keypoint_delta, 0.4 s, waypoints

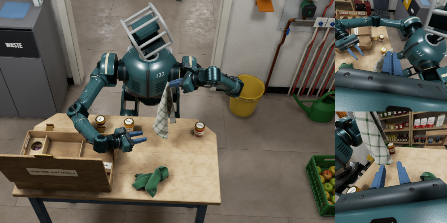R -73 1402 1068, 83 31 46, 48 0 -88, 29. L 58 1174 1185, -75 57 33, 40 0 92, 2. Base. Camera 1586, 2 75 66, 100 -3 0

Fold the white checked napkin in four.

R543497496483494520489494535 L500500500498500496502500504 B500500500
